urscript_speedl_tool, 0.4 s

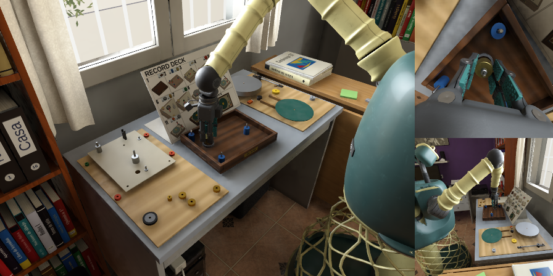R -2 670 891, 0 100 0, 32 0 95, 33. Base. Camera 734, -1 61 79, 100 1 0

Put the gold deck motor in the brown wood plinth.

speedl(in_tool([0.001, 0.001, 0.015, 0.00, 0.00, 0.00]), a=5)
rq_move(255)
set_base([0.000, 0.000, 0.000])
